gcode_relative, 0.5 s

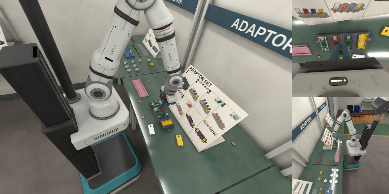R 385 -122 891, -1 8 -100, -19 -98 -7, 12. Base. Camera -18 -500 1480, 40 59 -70, 86 -51 7

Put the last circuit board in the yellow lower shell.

G91 G1 X-3.0 Y-74.9 Z-26.5 A1.4 B0.3 C-0.6 S0.2
